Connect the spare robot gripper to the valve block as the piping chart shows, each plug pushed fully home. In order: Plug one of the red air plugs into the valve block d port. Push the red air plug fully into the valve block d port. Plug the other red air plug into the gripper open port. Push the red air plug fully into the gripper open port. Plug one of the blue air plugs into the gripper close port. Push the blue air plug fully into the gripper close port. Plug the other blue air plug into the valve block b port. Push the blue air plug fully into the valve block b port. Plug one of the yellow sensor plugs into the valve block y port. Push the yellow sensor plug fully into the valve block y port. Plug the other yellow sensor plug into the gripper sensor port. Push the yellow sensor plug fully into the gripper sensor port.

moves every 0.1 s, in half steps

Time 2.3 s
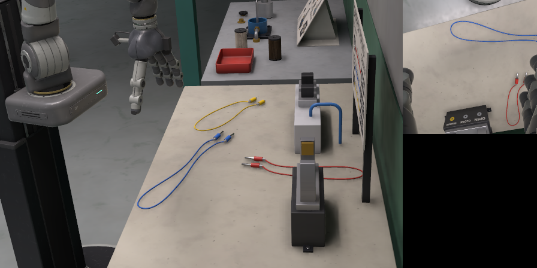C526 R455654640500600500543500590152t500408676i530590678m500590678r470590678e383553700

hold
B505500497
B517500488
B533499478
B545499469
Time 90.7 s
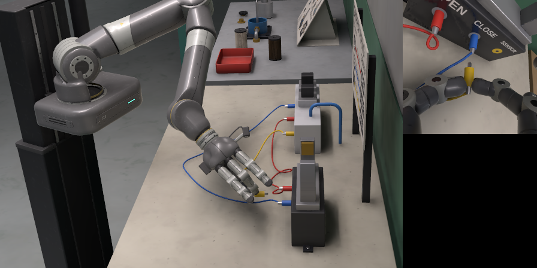C526 R517716603561560448496436423005t500483659i530594676m500512661r470595677e486622722

R521512400492510494500
R528514425494508495500
R530514452
R526512475
R519508490
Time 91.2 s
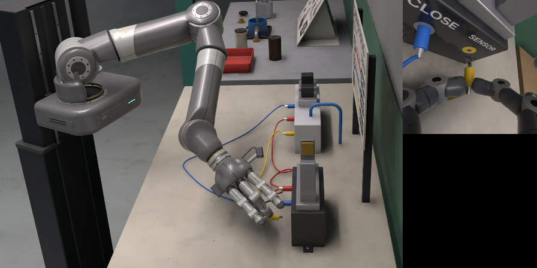C526 R523719585560555442489433426005t500484659i530594676m500512662r470595677e491632710

Rt500518488m500472480r500499500
R504500500t500515491i500497501m500477485r500497501
Rt500511493i500495502m500482489r500496501
Rt500510494i500498501m500484491r500498501
Ri500501500r500501500
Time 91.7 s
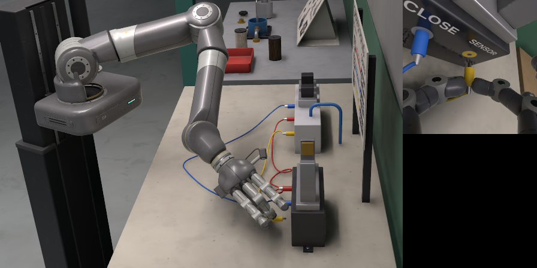C526 R525720584560555442489433426005t500484659i530591678m500512662r470591678e491632710

Rr500502499
R503500499500498500500
R505500498499496502500i500501499r500501499
R507500499
R509500500
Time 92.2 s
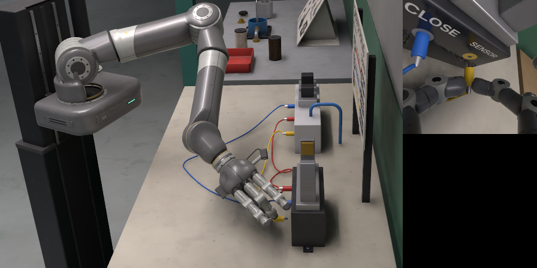C526 R526720584561555443491433426005t500484659i530593677m500512662r470593677e491633709

R510500498
R511500497
R510500498
R509498500
R509498500
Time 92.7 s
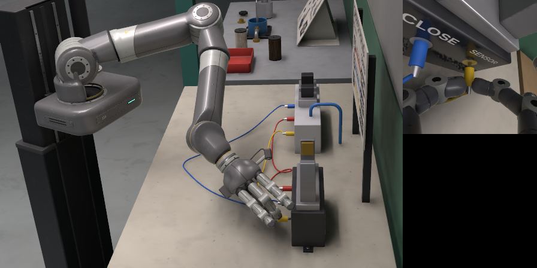C526 R528720584560555442491433426005t500484659i530593676m500512662r470593676e491632709

R512498499t500512493i500501500m500481489r500501500
R512498499t500513491m500479486
R512498499t500515490m500476484
R512500499t500517489m500474482
R514500498t500518488m500471480
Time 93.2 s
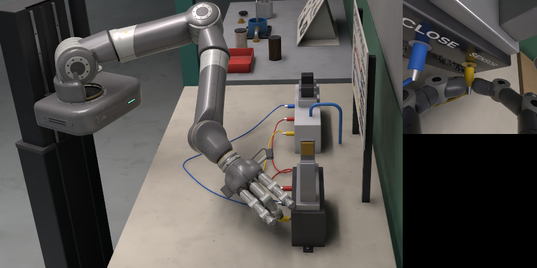C526 R529720584560555442491433426005t500484659i530595676m500512662r470595676e491632709

Rt500519487m500470478
R516498499
hold
hold
R509498500t500519488m500471479
R502498501t500513491i500508496m500478485r500508496
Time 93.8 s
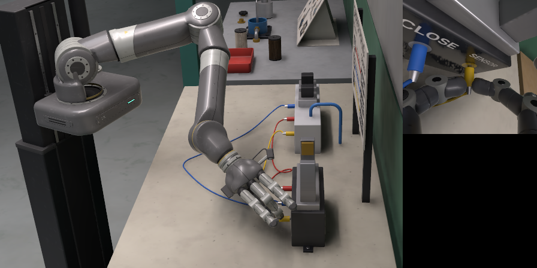C526 R529720583560555442491433426005t500484659i530595676m500512662r470595676e491632709

R501498503t500503496i500517491m500494493r500517491
R499500502t500496499i500522487m500505498r500527482
Rt500495500i500519487m500508499r500522484
Rt500494500i500514489m500508501
R505506494t500495500i500509493m500504501
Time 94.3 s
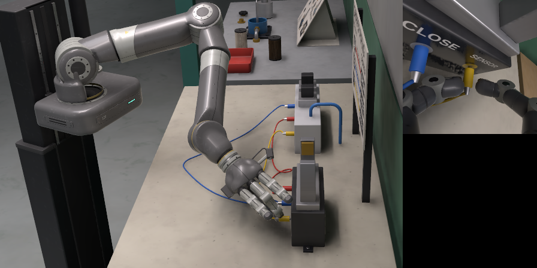C526 R529720584561555443491433426016t500480658i530620661m500519660r470623658e491632709

R515512490
R512510490t500499500
R501506494t500506500m500496500
R498502499m500495500
Rm500495500
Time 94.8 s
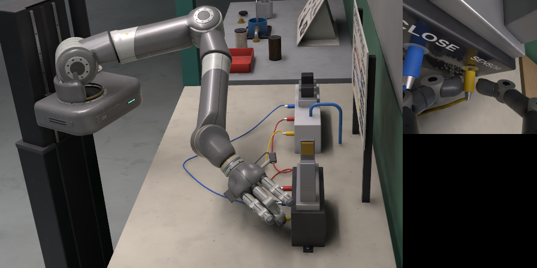C526 R531722582561555443491433426013t500481658i530623658m500517660r470624657e491634707

R503500499t500499500m500495500
R505498498t500502498i500501499m500494497r500499501
R510498498t500509495i500498502m500484491r500496503
R514500498t500516491i500494505m500476484r500494505
R517500498t500517490i500491507m500475483r500492506
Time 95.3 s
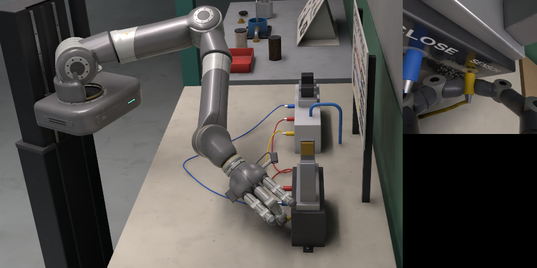C526 R532722582560555442491433426008t500482657i530621660m500513659r470622659e491634707

R522500498t500516491i500491507m500475484r500492506
R524500501i500494504r500492506
R524500501t500515493i500498502m500475485r500492505
R519498499i500499500r500492505
R517496498i500501499r500492505
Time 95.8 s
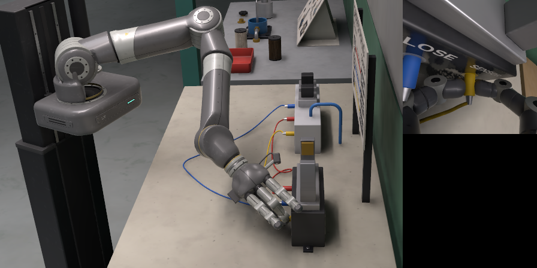C526 R533722581560555442491433427006t500483655i530608670m500513658r470608668e492635707

Ri500498501r500493504
R515498501i500494503r500493504
R511498501r500494504
R505498503i500495503r500494503
R505498503i500495503r500494503
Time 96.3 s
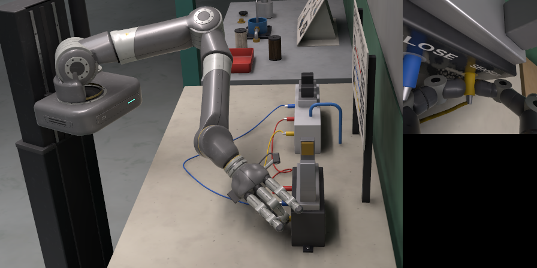C526 R533722581561555442491433426007t500483656i530602673m500513658r470599674e492635707

hold
Ri500498501
hold
R505498503
R501498503
R496498503
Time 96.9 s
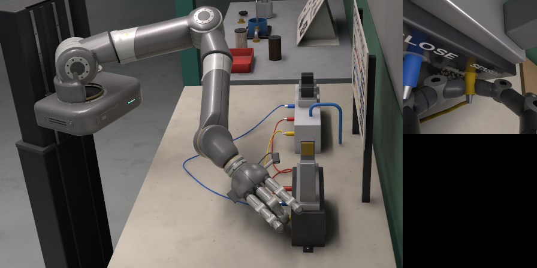C526 R533722582561555443491433426007t500483656i530598675m500514659r470595676e492635707

Rt500510495i500506496m500482490r500508496
Rt500501499i500518488m500496497r500517491
Rt500494501i500519488m500506501r500526484
R496498503t500494501i500518487m500507501r500519487
R490494506t500494501i500511491m500507501r500513489
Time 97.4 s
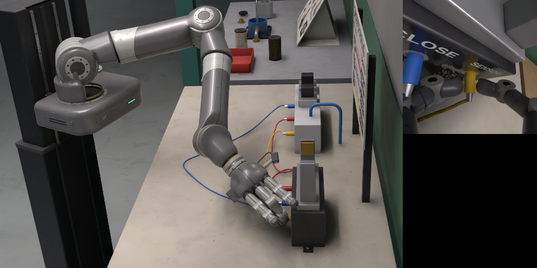C526 R532722582561555443491433426017t500479657i530620661m500519660r470619661e492634707

R485488512t500497501
R475482521i500503497m500501500e494476515
R465476529t500497500m500502500r500502499
R461472531t500487502m500510500
R464472531t500480505i500503497m500516505
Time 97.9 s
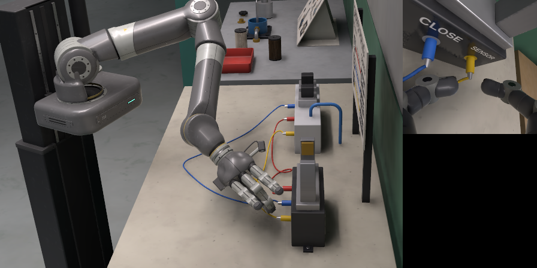C526 R524716589561555442491433427034t500470659i530618662m500527661r470625656e490629713

R470478523t500486504i500503497
R481486515t500493503i500503497
R490494506t500499501i500503497
Ri500504496
hold
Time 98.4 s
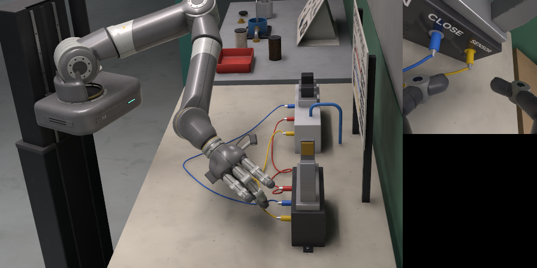C526 R520713591561555442491433426054t500460663i530615665m500538665r470625657e488626716

Ri500506495
hold
hold
Ri500505496
Ri500505496
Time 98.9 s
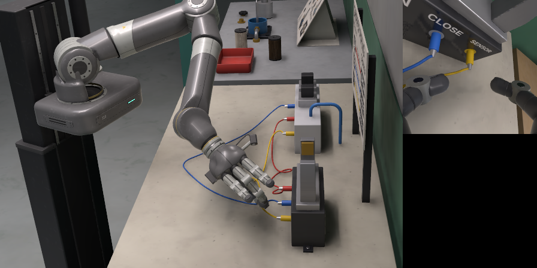C526 R520713591561555443491433426054t500460663i530618663m500538665r470625657e488626716

Ri500505496
Ri500504496
Ri500503497
hold
hold
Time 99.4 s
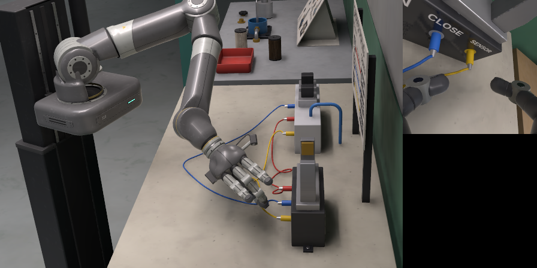C526 R520713591561555443491433426054t500460663i530624657m500538665r470625657e488626716

hold
hold
hold
hold
hold
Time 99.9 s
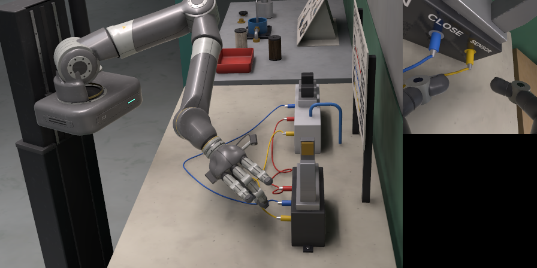C526 R520713591561555443491433426054t500460663i530625657m500538665r470625657e488626716

done
